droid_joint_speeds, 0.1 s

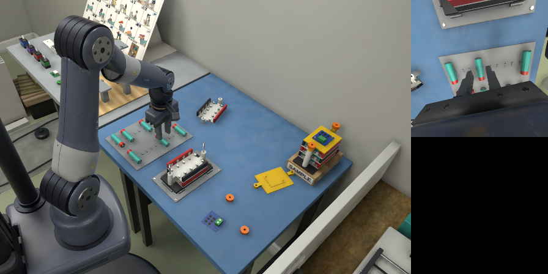R joints -30 28 101 0 52 98, 396 194 51, 0 0 -100, -93 -37 0, 31. Torso joints 520. Base. Camera 72 -612 878, 38 61 -70, 87 -49 4

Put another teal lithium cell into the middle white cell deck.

[-0.10, 0.06, -0.04, -0.08, 0.03, 0.29, 0.72, 0.000, 0.000, 0.000, 0.00]
